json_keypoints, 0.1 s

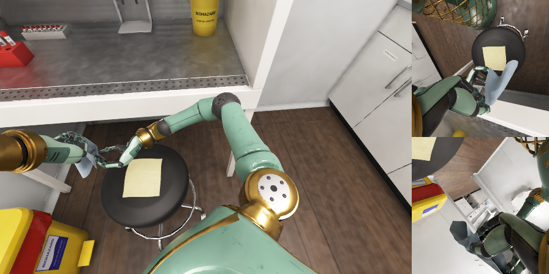R 484 -53 776, 77 64 3, -64 77 -6, 7, tips 13 28 104, 18 47 105, 3 47 105. L 478 -35 891, 86 -32 -41, 52 46 72, 0, tips 12 -30 106, 18 -38 104, 3 -39 105. Camera 102 -58 1211, 36 -45 -82, -78 -63 0
{"right": {"points": [391.8, -130.1, 772.2, 492.5, -63.7, 777.0, 475.5, -43.1, 775.4], "thumb": [13.1, 27.8, 104.2], "index": [17.8, 47.1, 105.5], "middle": [3.3, 47.3, 105.1]}, "left": {"points": [375.3, 3.6, 940.0, 483.0, -30.1, 898.1, 472.7, -39.3, 883.6], "thumb": [11.6, -30.1, 105.5], "index": [17.6, -37.9, 104.0], "middle": [3.4, -38.7, 105.5]}}

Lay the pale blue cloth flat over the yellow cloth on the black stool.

{"right": {"points": [391.7, -130.2, 772.2, 490.3, -61.2, 776.9, 477.6, -45.8, 775.6], "thumb": [13.1, 31.8, 104.2], "index": [17.8, 42.1, 105.5], "middle": [3.3, 42.3, 105.1]}, "left": {"points": [375.3, 3.5, 940.0, 483.2, -30.0, 898.3, 472.6, -39.4, 883.4], "thumb": [14.2, -48.8, 98.9], "index": [16.2, -28.8, 100.1], "middle": [4.4, -33.4, 102.3]}}
